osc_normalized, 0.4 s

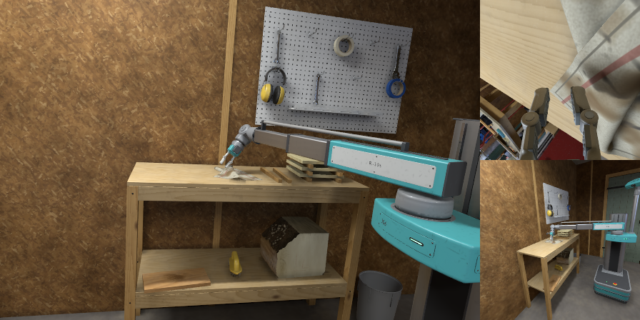R 474 -821 931, 57 19 -80, -81 1 -58, 21. Camera 760 760 1242, -22 -96 -17, -97 21 8

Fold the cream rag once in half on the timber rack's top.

[0.244, 0.369, -0.112, 0.027, 0.304, -0.227, 0.40]
